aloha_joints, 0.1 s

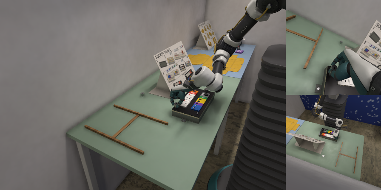R joints -33 32 113 -14 -88 121, 207 -479 73, 13 -9 -99, -18 -98 7, 5, tips 15 33 124, 15 62 125, 7 45 63, -10 43 56, -22 42 51. Torso joints 454. Base. Camera 963 -96 599, -69 -54 -48, -60 80 -4
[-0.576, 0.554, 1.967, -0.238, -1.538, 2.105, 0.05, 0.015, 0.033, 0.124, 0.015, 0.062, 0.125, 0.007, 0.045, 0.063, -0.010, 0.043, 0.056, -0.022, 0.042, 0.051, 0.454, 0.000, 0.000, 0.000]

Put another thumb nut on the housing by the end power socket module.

[-0.570, 0.545, 1.958, -0.246, -1.533, 2.100, 0.00, 0.016, 0.045, 0.120, 0.017, 0.049, 0.121, 0.007, 0.045, 0.063, -0.010, 0.044, 0.055, -0.021, 0.041, 0.051, 0.454, 0.000, 0.000, 0.000]
